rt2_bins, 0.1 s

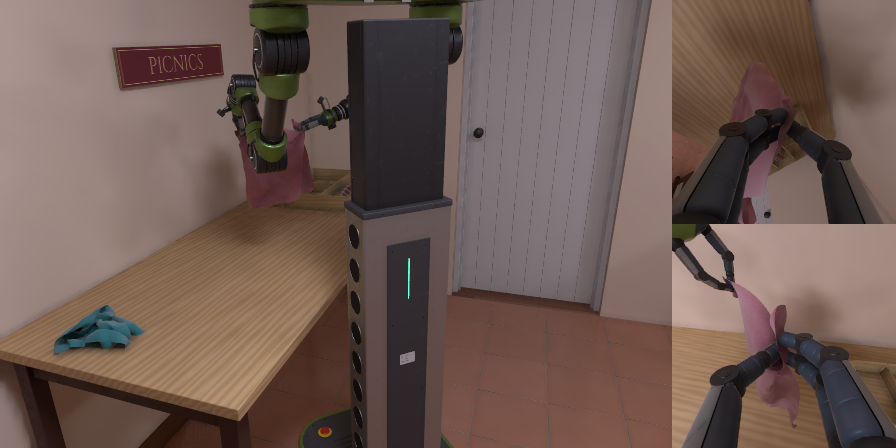R 724 -28 408, 54 77 -34, 84 -54 9, 0, tips 0 -8 144, 12 3 147, -12 2 147. L 731 210 410, 36 -13 -92, 91 28 32, 0, tips 0 5 146, 12 -4 147, -12 -6 148. Base. Camera -1192 591 726, 88 -34 -34, -38 -93 -3

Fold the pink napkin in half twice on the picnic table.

0 130 130 120 127 126 128 255 128 128 128 128 128 128 128 128 128 129 129 121 127 127 128 255 128 128 128 128 128 128 128 128 128 128 128 128
